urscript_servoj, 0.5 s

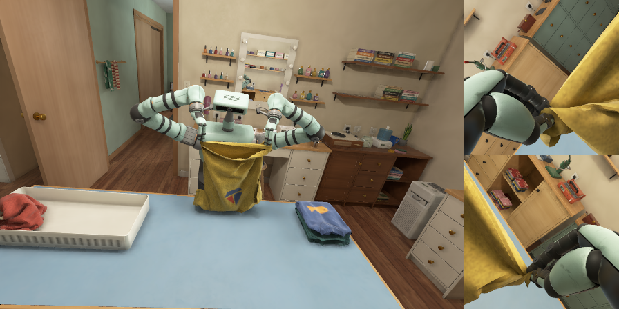R joints 127 78 -56 118 135 -112 97, 426 -141 1198, 9 3 -100, 96 24 10, 0, tips 13 41 101, 18 45 105, 3 41 103. L joints 121 77 -48 119 137 -118 101, 420 149 1201, 10 -3 -99, -96 24 -11, 0, tips 15 -41 101, 19 -50 106, 4 -44 104. Torso joints 161. Base. Camera 1271 -109 1514, -91 12 -41, 8 99 11
servoj([2.2166, 1.3592, -0.9841, 2.0621, 2.3560, -1.9525, 1.6901]) # right
rq_move(255) # right
set_thumb([0.013, 0.041, 0.101]) # right
set_index([0.018, 0.045, 0.105]) # right
set_middle([0.003, 0.041, 0.103]) # right
servoj([2.1152, 1.3451, -0.8319, 2.0748, 2.3938, -2.0676, 1.7575]) # left
rq_move(255) # left
set_thumb([0.015, -0.041, 0.101]) # left
set_index([0.019, -0.050, 0.106]) # left
set_middle([0.004, -0.044, 0.104]) # left
set_torso([0.161])
set_base([0.000, 0.000, 0.0000])

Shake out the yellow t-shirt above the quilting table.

servoj([2.2222, 1.3590, -0.9849, 2.0614, 2.3618, -1.9559, 1.6936]) # right
set_thumb([0.019, 0.071, 0.080]) # right
set_index([0.015, 0.017, 0.089]) # right
set_middle([0.005, 0.030, 0.098]) # right
servoj([2.1007, 1.3408, -0.8354, 2.0729, 2.3820, -2.0614, 1.7520]) # left
set_thumb([0.018, -0.068, 0.082]) # left
set_index([0.016, -0.022, 0.090]) # left
set_middle([0.004, -0.034, 0.098]) # left
set_base([0.000, 0.000, 0.0003])
